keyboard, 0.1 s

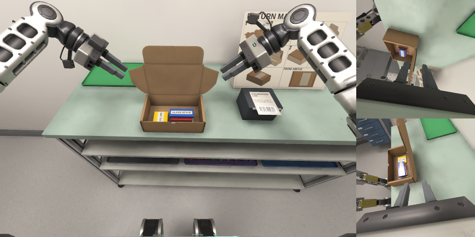R 159 280 419, -71 71 2, 2 0 100, 32. L -190 279 425, 71 70 -2, 2 0 100, 32. Base. Head 0 52. Camera 444, 0 78 62, 100 0 0

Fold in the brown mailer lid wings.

R> a8 f7 L> d8 f8
